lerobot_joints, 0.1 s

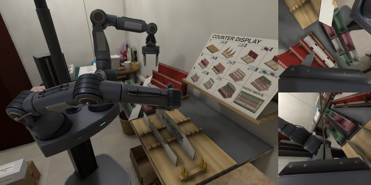R joints -33 82 19 40 24 106 126, 330 237 202, -89 20 -40, 45 40 -80, 3. L joints 15 -18 -34 101 -20 80 -108, 178 503 292, 3 -5 -100, -87 -48 0, 68. Torso joints 592. Base. Camera 759 -250 585, -60 64 -47, 75 67 -4
{"right_j1.pos": -32.8, "right_j2.pos": 81.9, "right_j3.pos": 18.8, "right_j4.pos": 39.9, "right_j5.pos": 23.8, "right_j6.pos": 106.3, "right_j7.pos": 126.3, "right_grip.pos": 3, "left_j1.pos": 14.8, "left_j2.pos": -17.6, "left_j3.pos": -33.5, "left_j4.pos": 100.8, "left_j5.pos": -20.3, "left_j6.pos": 80.0, "left_j7.pos": -108.4, "left_grip.pos": 62, "t1.pos": 592.3, "forward.pos": 0.0, "left.pos": 0.0, "turn_left.pos": 0.0}

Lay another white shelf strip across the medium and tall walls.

{"right_j1.pos": -32.9, "right_j2.pos": 81.9, "right_j3.pos": 20.0, "right_j4.pos": 44.9, "right_j5.pos": 29.4, "right_j6.pos": 101.7, "right_j7.pos": 134.0, "right_grip.pos": 0, "left_j1.pos": 12.3, "left_j2.pos": -19.0, "left_j3.pos": -29.7, "left_j4.pos": 102.1, "left_j5.pos": -21.0, "left_j6.pos": 82.2, "left_j7.pos": -110.3, "left_grip.pos": 62, "t1.pos": 592.2, "forward.pos": 0.0, "left.pos": 0.1, "turn_left.pos": 0.0}
